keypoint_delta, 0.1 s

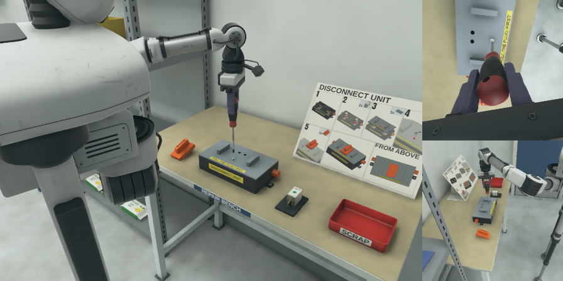R 61 386 919, 1 100 0, -35 0 -94, 33. Base. Camera 649, -1 48 88, 100 3 0

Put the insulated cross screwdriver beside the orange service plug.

R488475517510498491507500513 B500500500
